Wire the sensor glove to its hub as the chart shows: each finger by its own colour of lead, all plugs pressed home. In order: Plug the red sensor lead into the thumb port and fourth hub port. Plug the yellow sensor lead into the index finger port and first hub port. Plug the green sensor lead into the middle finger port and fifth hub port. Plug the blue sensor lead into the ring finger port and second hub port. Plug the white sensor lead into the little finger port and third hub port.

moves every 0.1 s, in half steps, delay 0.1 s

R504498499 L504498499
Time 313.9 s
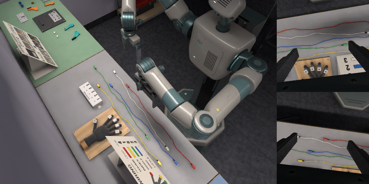C557 R480746475500600500559500419128e492641551 L501749397500600500559500419128e555698334

R502498500
R500498498499500502500
R493498498495500503500
R485496498491500506500
R476496496488498509500e505510521
R469494493485498512500e509510527 L502498501
R462492489481498515500e512512532
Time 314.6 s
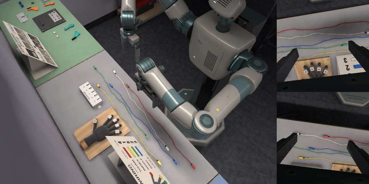C557 R477746475497600495559498419128e493643554 L501749397500600500559500419128e555698334

R456490489478496518500e512520540
R449488486474496519500e514526548
R447484485471494522500e515532552
R444478481469492524500e514540556
R443474479466490527500e515546560
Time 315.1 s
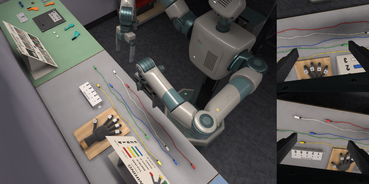C557 R467745472485596477562491422128e496647564 L501749397500600500559500419128e555698334

R444470475464490530500e515552560
R447466472463488532500e515558560
R450460467461484535500e513566559
R458454463459480535500e511574557
R467448459458478536500e506582554
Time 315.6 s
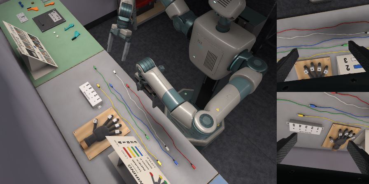C557 R454738466469581450572486432128e500659578 L501749397500600500559500419128e555698334

R478444454456476538500e502590549
R491440449457474540500e496596542
R506438445457470542500e493602537
R523434438457466542500
R541432436456462544500
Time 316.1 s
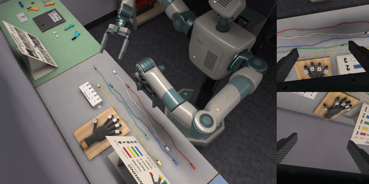C557 R449725455463545419589491455128e500683590 L501749397500600500559500419128e555698334

R557430434456460544500
R576430433456456546500
R595432434459454548500
R614436438459452550500
R630440444461450549500
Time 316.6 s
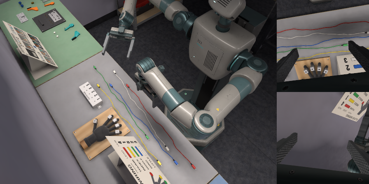C557 R462712441482509402598511483128e495701590 L501749397500600500559500419128e555698334

R645450453461448549500
R655460462463444551500e446572444
R662472473465444550500e445560438
R665482482467444550500e443548432
R666494495469444549500e443538432
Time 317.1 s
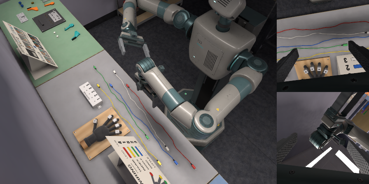C557 R493701431524481405587548512128e484719580 L501748397500600500559500419128e555698334

R660506504474444550500
R652520515476444550500
R642532523478446549500e450514424
R630542531479448547500e453504423
R616548534482450544500e455492429
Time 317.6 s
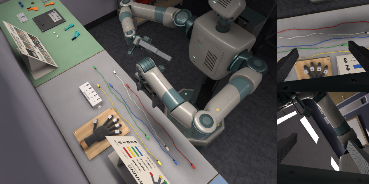C557 R527703432568480429553580529128e473726564 L501749397500600500559500419128e555698334

R603552538484454543500
R586556538488456540500
R572556539489460538500e470488438
R559556537491464535500e473484443
R548552535491468531500e477478450
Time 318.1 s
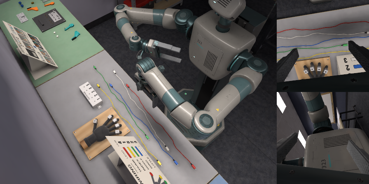C557 R550716441593501462511595529128e463724546 L501749397500600500559500419128e555698334

R537548532493472529500e482484453
R528542528494476524500e484482463
R520534522495480520500
R515526517498484515500
R511518512499488511500
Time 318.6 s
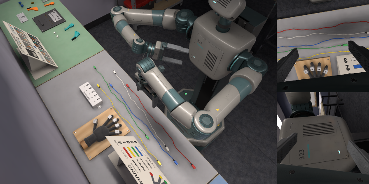C557 R557726448596517479488596524128e460721540 L501749397500600500559500419128e555698334

R508510506500494508500
hold
hold
R504498499500500500500
hold
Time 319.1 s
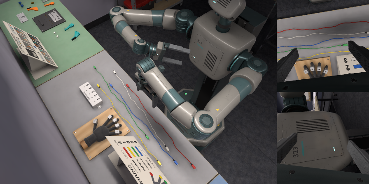C557 R558728449596522484482596523128e459720537 L501749397500600500559500419128e555698334

hold
hold
hold
R506498500
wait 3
R476512502501490510489 L521506476494488501489e522474482
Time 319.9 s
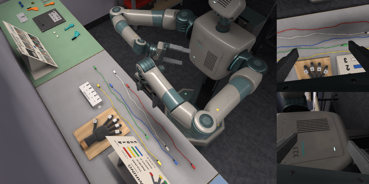C557 R558728449596522484482596523128e459720537 L501749397500600500559500419128e555698334

R450528505504480522478 L539516453488478503478e539466467
R429540504504472530500 L555522432485468504500e548470461
R425542505505470534490 L558524429483466504489
R421544506505468534500 L558524429482466503500
R420544508505468536488 L558524429482466503489
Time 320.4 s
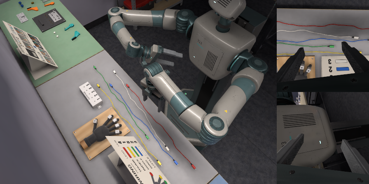C557 R544736450591541502460590519096e457716529 L511753384499599489575493434095e565693326

R420546510505468534500 L558524429482466503500e548474469
R422546510505468536489 L558526429482464503489e548468471
R421546508505470536500 L558524429482464503500e545476474
R421546508505470536489 L559526431482464503489e541498473
R421548508505470534500 L559528431482466503500e539510474
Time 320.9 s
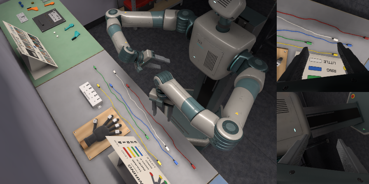C557 R527746452577560522437577511062e455712520 L522759370501597476589488456062e574689321

R421548508505468534489 L557528432482466503489e539504476
R422550510505468536500 L557528432482466503500e540488479
R422548510505468536489e497480449 L556528430482466503489e537482484
R424548509505468536500e498462453 L557530432482466503500e537492482
R423550507505468536489e501446454 L555532432482464503489
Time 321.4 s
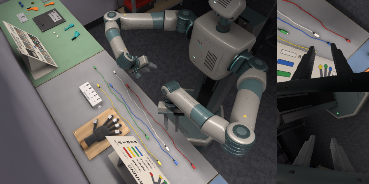C557 R509757454553575539419559496040e454709510 L534766354507593464597486483040e583687316

R423552507505468536500e503438456 L555532434482464503500
R423552507505468534492e506436457 L555534432480464503492e530512482
R426552509503468534500e507436457 L555536434480466503500e529510484
R426552509503470534500e508452459 L553536435480466503500e527514485
R428554510503470536500e507470457 L554538437482466503500
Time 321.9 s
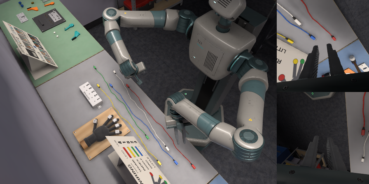C557 R491770455518583552410535475021e455694499 L547775338517587454598488515021e592690311

R430558508503470534500e507476457 L554540437482466503500
R432560507503468534500e507486455 L552544437483466504500
R434562507505468534500 L550548438481466505500
R438566508505468534500 L547554442480464503500
R444570508504470532500 L542558448482466503500
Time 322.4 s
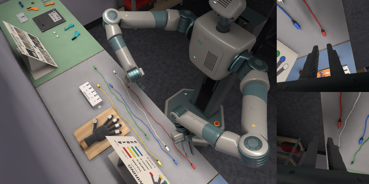C557 R477782457487582555411515457021e456691492 L558784325527581449592494539021e598696308

R456574507501474529500 L535564458484470502500
R468570504502478522500 L526564471486478503500
R484548502500486515500 L515546486492486502500
R494522501
hold
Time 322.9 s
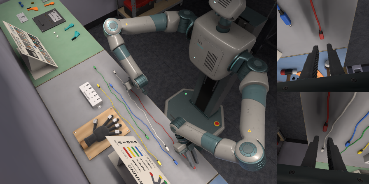C557 R468797457463577553418500442021e456700484 L564797317536577447583500556021e599706306

hold
hold
hold
R499500502
L502496501
hold
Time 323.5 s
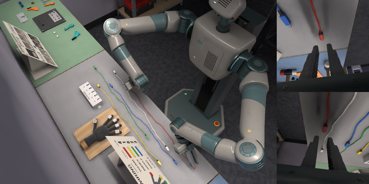C557 R468797457463577552418500442021e456700484 L564797317536577447583500556021e599706306

R500498502
hold
L500498502
hold
R500508500 L500508502
R500524500 L499530502498502500500
R500538500 L499546502
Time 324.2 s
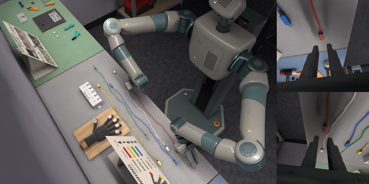C557 R468797457463577552418500442021e456700484 L564797317536577447583500556021e599706306

R500540500 L499548502
R500534500500500502500e503522481 L500538502
R500524502 L502528501
R502514501 L502516501
R502506501 L500508502
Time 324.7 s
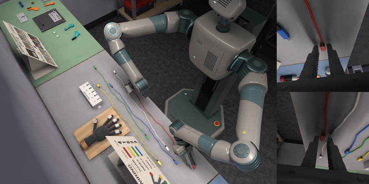C557 R468805457463576553418500442021e457705482 L563806317536576446583500556021e596712307

hold
hold
R500498500500500500479 L500504502502502501479
hold
L500504500500500502500
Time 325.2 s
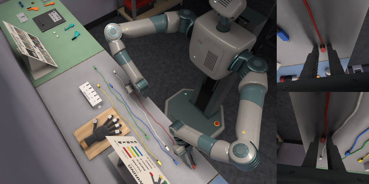C557 R468806457463576553418500442011e457706481 L563807317536576446583500555011e596713307

hold
hold
hold
R500476502 L497468503501500504500
R500450500498502499500 L491432504504498507500
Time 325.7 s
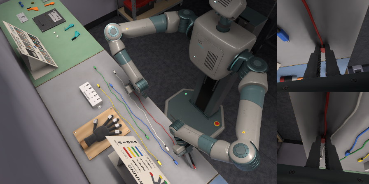C557 R468806457463576553418500442011e457706481 L563807317536576446583500555011e596713307

R496428501489506499500 L478394512508492515500e525430494
R495418503481510497500 L468382521511488520500
R489416505472514497500 L452382529513484526500
R484414502470516495500e498436598 L436388533513484526500
R479416499468516496500e504442596 L425398538513484528500
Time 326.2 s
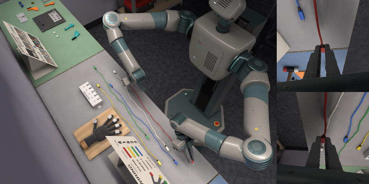C557 R466788457468584543414493449011e455693497 L555782322527585455578509563011e603697306

R475418498468516496500 L415406540513484528500
R468420498468516498500 L408414544514484530500
R465420499468516498500 L403420550514484530500
R460420496468514498500 L397426551514484530500
R455422495468514496500 L394434554514484530500
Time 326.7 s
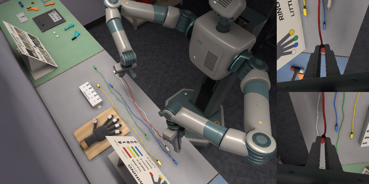C557 R459772456474593526409485461011e457685516 L536765330514593466567517572011e599689308

R449426494466516496500 L390440555514484530500e451476525
R445430494466516496500 L388446556514484530500e445478528
R440436493466516496500 L384450557514484531500
R436440492466516496500 L383456559514484531500
R431446489467516498500e516508554 L381464559514484531500
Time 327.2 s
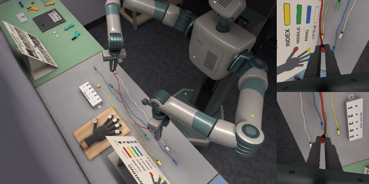C557 R447756455480598504405481477011e461683535 L511752343496597477553522582011e588683314

R425452488467516498500e513510544 L381468559514484531500
R420460487467516498500e511514536 L379474558514484531500
R418470488467516498500e508520531 L379480558515484533500
R416482488467516498500e504528524 L377486560515484533500
R416494486467516498500e504528522 L379492560515484533500
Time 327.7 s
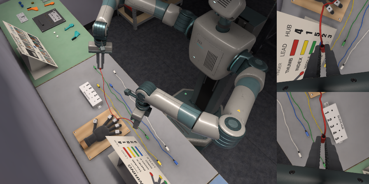C557 R427747452482596479402480496011e465687547 L480746357474596487535522591011e572684323

R416512486466516496500 L379500560514484531500
R418524488464516497500 L379506560514484531500
R427540488467516498500 L379514560514484531500
R433550490467518498500 L381522557515484533500
R444562490467516498500 L384532557514484531500e442550548
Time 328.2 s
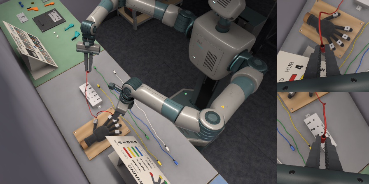C557 R410752449481590460402484511011e465693551 L455747369457590492520518596011e560690331

R454570491467516498500 L388542554514484531500e445556549
R463576493467516498500 L394554552514484531500e445566551
R472580495467516498500 L401568550514484531500e451578550
R480582495467516498500 L412582543512484532500
R486582495467516498500 L425594538512484532500
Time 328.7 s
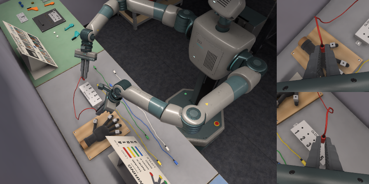C557 R400769448477578441404491526011e466704555 L430759381439579495504510599011e548702342

R493582496468514498500 L443606529512484530500
R495580497472514497500 L460610523511486528500
R500570498481510499500 L477604514510490522500
R502556500 L489588507
R504532499 L499556502502498508500
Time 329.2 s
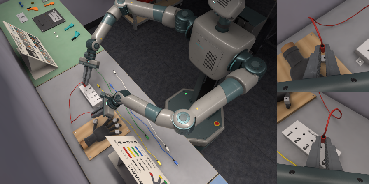C557 R398787447472565429407500537011e468715558 L419781387425566494492501600011e544724349

hold
hold
hold
L504500499
hold
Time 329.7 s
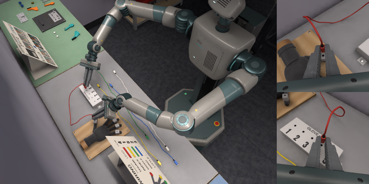C557 R398790447472565429407500537011e468717558 L419787387424564494492500600011e544730350

hold
R506496499 L506498499
R505494497 L505498497
hold
hold
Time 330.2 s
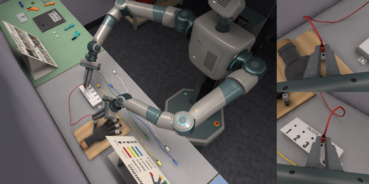C557 R398790447472565429407500537011e468717558 L419787387424564494492500600011e544730350

hold
hold
R504510501e496506491 L504502499
R502520501e492510485 L504508499
R502526500e492512484 L503514497
R501520498500500500500 L503516497
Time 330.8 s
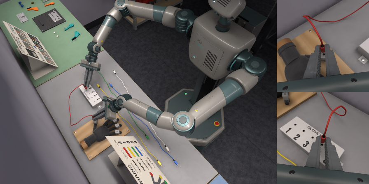C557 R398793447472565429407500537011e467718557 L419789386424564494492500600011e545731350

R504512499 L503514497
R505504503 L504516499
R504508501 L504518499
R504512501 L502520501
R504522499 L502526500
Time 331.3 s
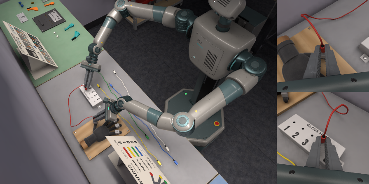C557 R398795447471564429407500537011e467719557 L419792386423564494492500600011e545733350

R504532499 L502534500e493516514
R504532499 L502534500e495510512
R504528499 L502528500
R504510499 L502512500
R504502501 L502504500
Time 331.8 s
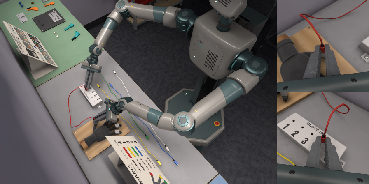C557 R398797447471563428407499537011e467721556 L419794386422563493492500600011e545735351

R504500501
L504502501
hold
hold
hold
R504500501502500500510 L504502499501500498510
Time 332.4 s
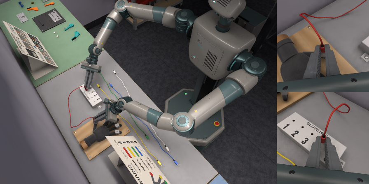C557 R398797447472564429407500537011e467720556 L419794386423564494492500600011e545734351

R504500501502500500508 L504502499501500498508
hold
hold
R505490503 L518486499498500499500
R509484510 L545466497497502497500
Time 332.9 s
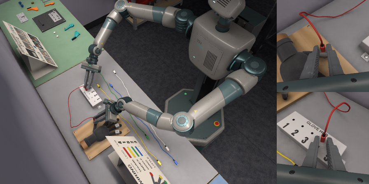C557 R398797447472565429407500537019e467720556 L419794386424565494492500600019e545734351

R511476518 L567452489496506491500
R514472521 L583448477490512478500
R514472523504498501500 L587456467486516469500
R514474521513492501500 L585464462485518465500e515412463
R513476519523488502500 L582472458485520465500
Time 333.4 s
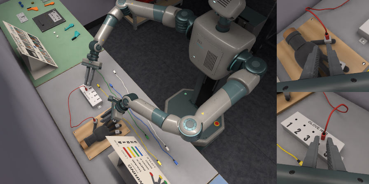C557 R400792452473566430407499535019e470717561 L436784381434575494501509600019e551720339

R513476517532484504500 L579478455485518465500
R514476515538482505500e483464475 L579482453485518465500
R515474517541480506500e480462470 L577484453485518467500
R515474517543480506500 L574486452485518467500
R515476517543480506500 L574490452485518467500
